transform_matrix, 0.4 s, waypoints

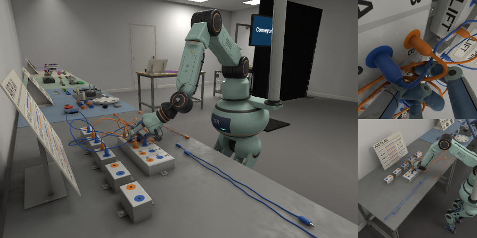R 622 65 60, 67 -46 -59, 49 -33 81, 17, tips 0 28 103, 10 -1 141, -11 2 143. Base. Camera 904 837 390, -53 -80 -30, -83 55 1
matrix: 0.565 0.485 0.668 0.622 0.825 -0.332 -0.457 0.065 0.001 0.809 -0.588 0.060; gripper: 0.017; thumb: 0.000 0.028 0.103; index: 0.010 -0.001 0.141; middle: -0.011 0.002 0.143
base: 0.000 0.000 0.000

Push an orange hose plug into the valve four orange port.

matrix: 0.563 0.491 0.665 0.619 0.826 -0.335 -0.453 0.066 0.001 0.804 -0.594 0.062; gripper: 0.014; thumb: 0.000 0.029 0.102; index: -0.008 -0.004 0.131; middle: 0.008 -0.004 0.132
